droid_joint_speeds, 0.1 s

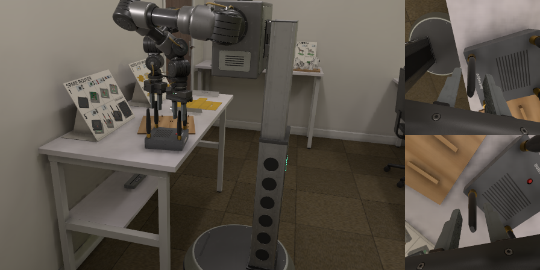R joints 92 0 -115 99 -65 -2 -61, 447 -23 156, 0 0 -100, -93 36 0, 34. L joints 98 -4 -129 135 -54 -20 109, 291 92 155, 0 0 -100, 93 -36 0, 34. Torso joints 854. Base. Camera -197 1455 596, 25 -91 -34, -96 -28 2

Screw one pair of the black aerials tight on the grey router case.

[-0.12, -0.04, -0.08, -0.11, 0.07, -0.08, -0.07, 0.69, -0.36, 0.14, 0.13, -0.15, -0.30, -0.13, -0.13, 0.69, -0.019, 0.000, 0.000, 0.00]
